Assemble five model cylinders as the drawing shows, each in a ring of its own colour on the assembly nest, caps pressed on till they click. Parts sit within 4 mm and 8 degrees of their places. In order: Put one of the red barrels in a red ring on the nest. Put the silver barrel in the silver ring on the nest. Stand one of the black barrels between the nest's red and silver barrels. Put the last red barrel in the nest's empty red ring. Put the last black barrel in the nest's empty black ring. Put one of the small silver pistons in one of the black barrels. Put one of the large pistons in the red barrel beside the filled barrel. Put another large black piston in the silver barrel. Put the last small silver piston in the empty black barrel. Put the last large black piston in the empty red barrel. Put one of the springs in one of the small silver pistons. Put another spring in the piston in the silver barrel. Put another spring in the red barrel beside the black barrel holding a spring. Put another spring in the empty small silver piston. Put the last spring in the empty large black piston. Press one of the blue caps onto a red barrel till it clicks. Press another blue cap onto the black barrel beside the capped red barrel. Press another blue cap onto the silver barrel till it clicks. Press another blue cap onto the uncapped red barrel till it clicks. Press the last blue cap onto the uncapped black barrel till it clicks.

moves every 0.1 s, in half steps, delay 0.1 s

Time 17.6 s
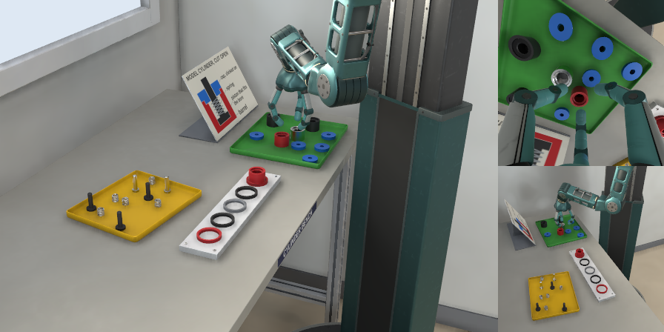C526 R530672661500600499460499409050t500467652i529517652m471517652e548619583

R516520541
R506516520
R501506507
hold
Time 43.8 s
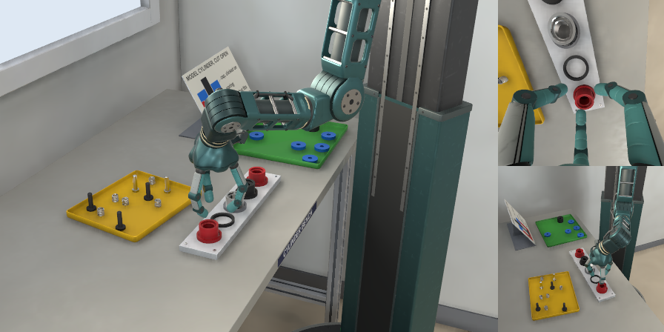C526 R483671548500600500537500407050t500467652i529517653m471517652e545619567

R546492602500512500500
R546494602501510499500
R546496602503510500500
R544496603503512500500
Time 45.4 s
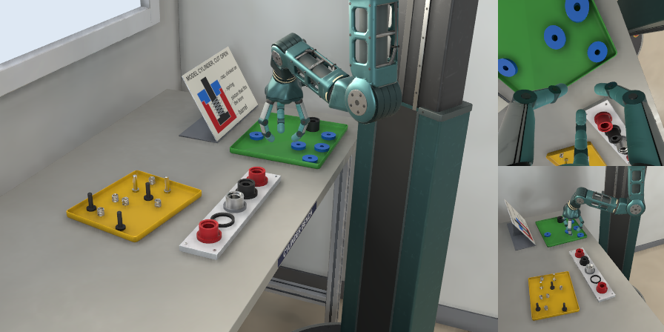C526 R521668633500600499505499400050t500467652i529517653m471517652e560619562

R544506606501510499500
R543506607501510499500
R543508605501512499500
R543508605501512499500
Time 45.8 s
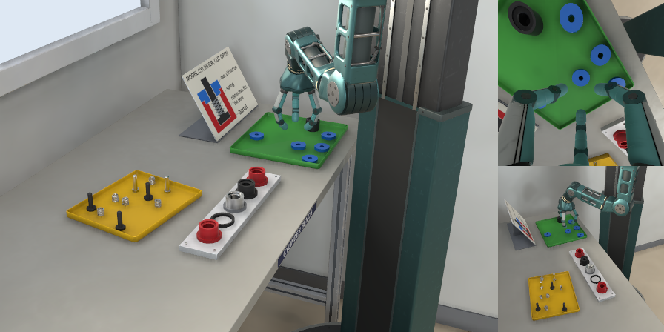C526 R531670655499600499497499400050t500467652i529517653m471517652e552619576

R544510603501512499500
R540512593503510500500
R536512580503508500500
R526514559501506499500
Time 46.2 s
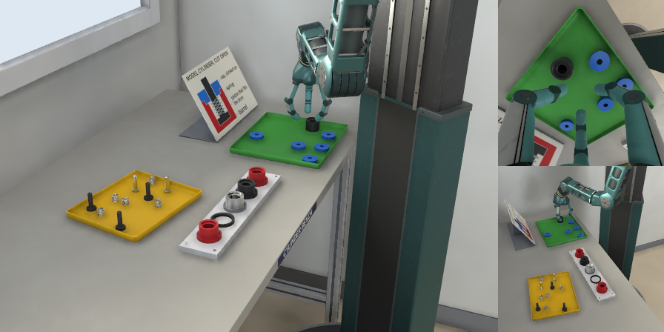C526 R540672676499600499489499401050t500467652i529517653m471517652e549617593

R516514541501504499500
R509510520
hold
hold
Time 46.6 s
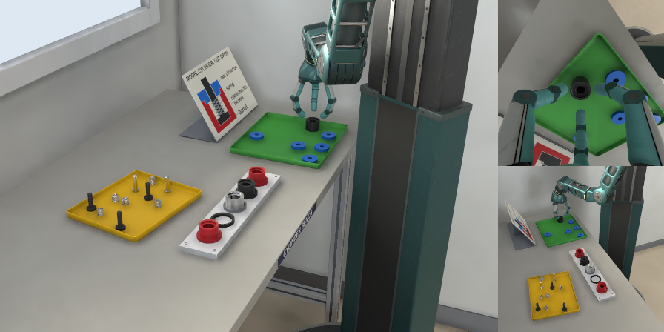C526 R544675685500600499486499401050t500467652i529517653m471517652e550614602

hold
R499516499
R497532500
R499536501
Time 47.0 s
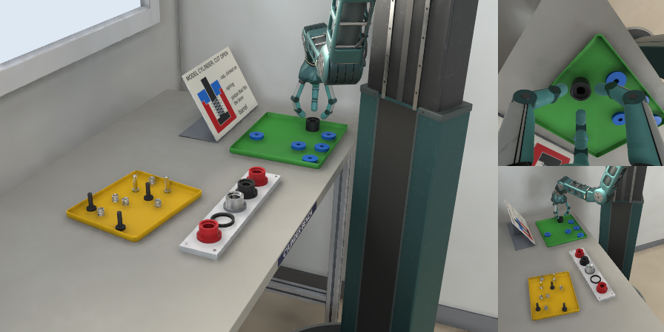C526 R545676685500600500486500401050t500467652i529517653m471517652e550614602

R500528500
hold
R500504500
R500500500
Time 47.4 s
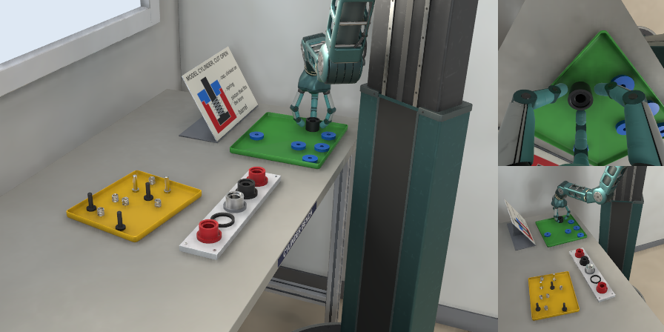C526 R544682685500600500486500401050t500467652i529517653m471517652e549614603

hold
Rt500502500i497499500m502499500
Rt500504500i496497500m504498500
R500502500t500504500
Rt500504500i496497500m504498500
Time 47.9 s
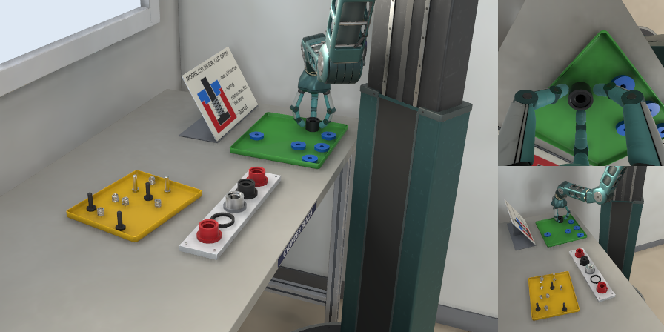C526 R544682685500600500486500401045t500469652i526515653m473515652e549614603

Rt500504500i495497500m504498500
Rt500504500m504498500
Rt500502500i498499500m504498500
Rt500502499i496498498m503498499
Rt500507497i489494495m509495496
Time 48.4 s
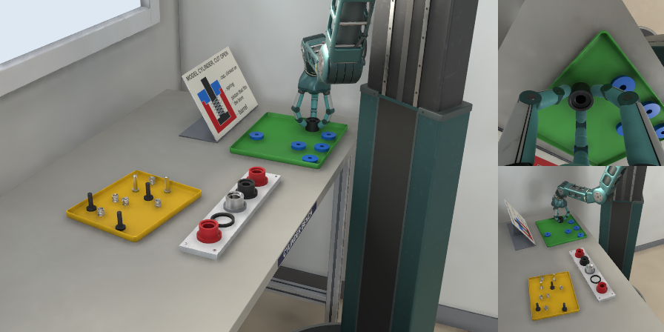C526 R544682685500600500486500401038t500473653i523513653m477513653e549614603

Rt500509496i487492494m511494495
Ri488493495
R500496500
R500480500
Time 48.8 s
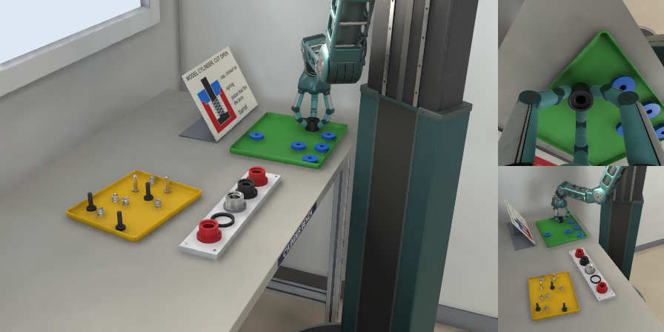C526 R544682685500600500486500401035t500474652i522513652m478513652e549614603

R499464496
R491460477500494500500
R480468452500488500500
R469476427500482500500t500509497i488493495m511493495
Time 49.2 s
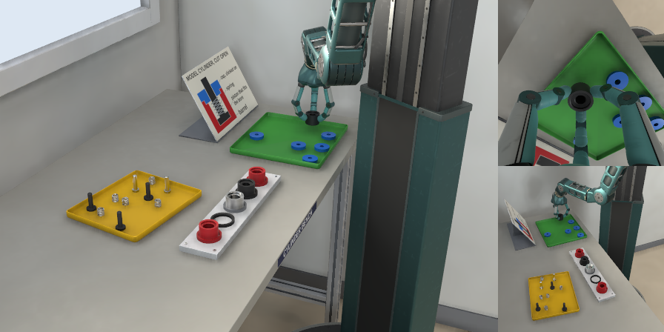C526 R544676684500600500487500401035t500474652i522513652m478513652e550615600

R460478410500480500500t500510497i486492494m513492494
R457480401500480500500t500512496i485491493m514491493
R456482400497480500500i484490493m515491493
R454486398497478500500i484490492
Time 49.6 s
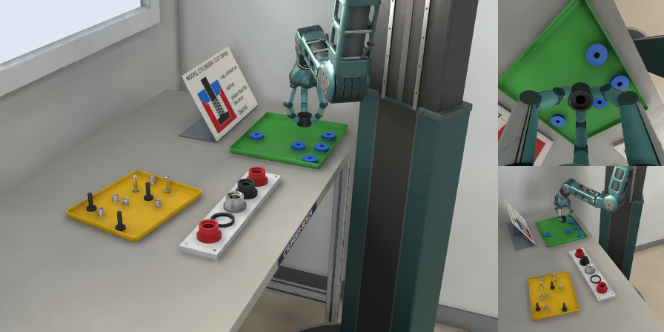C526 R536671666500600501501501400035t500474652i522513652m478513652e550619584

R454486398499476501500
R456488397499474501500
R456488397499470501500
R456490397499466501500
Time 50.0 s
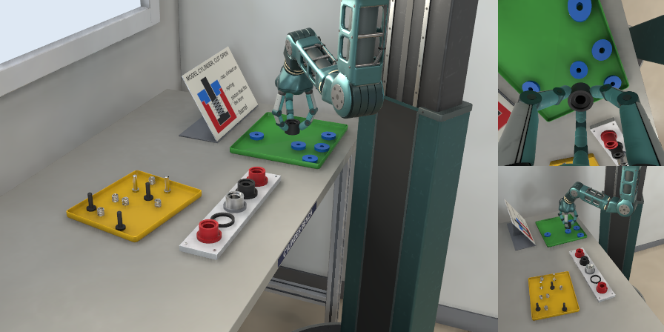C526 R526668645500600501518501402034t500474652i522512652m478513652e555619567

R454490398499462501500
R454490398497462500500
R454492398497464500500
R454494398499466501500
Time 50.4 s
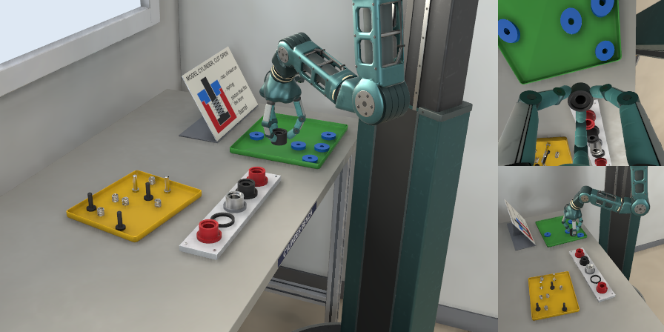C526 R517666624501600501542500409034t500474652i522512652m478513652e566617557

R454496398499472501500
R453500397499482501500
R453502397499490501500
R453506397
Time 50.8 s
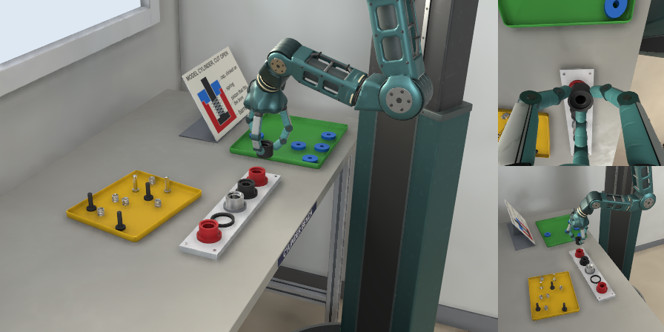C526 R508665603500600501559501420034t500474652i522512652m478513652e578615561

R452506398497498500500
R454506404497488500500
R460506415497474500500
R467506431497466500500
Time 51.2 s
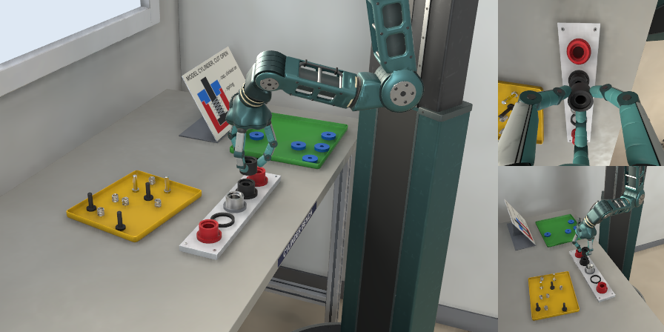C526 R498666582500600501564501423034t500474652i522512652m478513652e574617574

R473506439497462500500
R474506444499460501500
R473508442499462501500t500511496i486491494m513492494
R471514438500466500500t500512495i485490493m515491493
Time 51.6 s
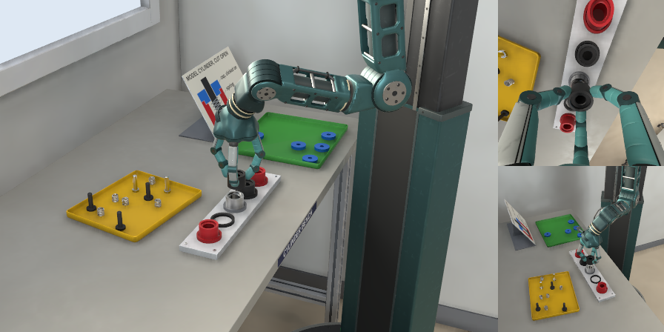C526 R492667569500600501582500442034t500474652i522512652m478513652e569618577

R471524435499472499500t500510496i487491494m512492494
R476530448497482500500t500511496i485490493m514491494
R484528465499490501500t500512495i484490492m515491493
R493516484i485490492
